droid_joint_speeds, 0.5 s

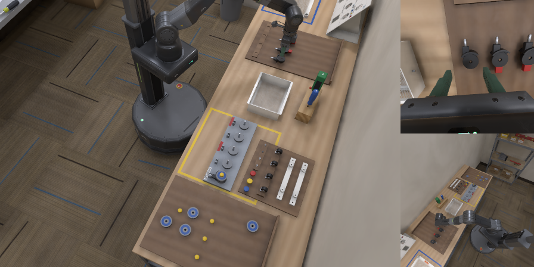R joints -45 56 60 0 64 27, 554 399 889, 0 0 -100, -30 96 0, 61. Torso joints 455. Base. Camera 1023 -893 2189, -32 39 -86, 77 64 0

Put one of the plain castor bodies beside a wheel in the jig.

[0.00, 0.00, 0.00, 0.00, 0.00, 0.00, 0.45, 0.000, -0.008, 0.026, 0.000]
